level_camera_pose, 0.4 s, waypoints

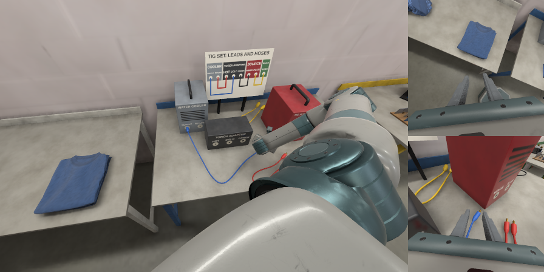R 406 751 589, 50 62 61, 77 0 -63, 38. L -590 428 13, -9 92 38, 77 -18 61, 42. Base. Head -37 50. Camera 1648, 0 77 64, 100 0 0
R601688397550562561577500437038 L352607253491592538577482561042 B500500500 E500500

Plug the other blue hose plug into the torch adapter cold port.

R607703402551562559576500435046
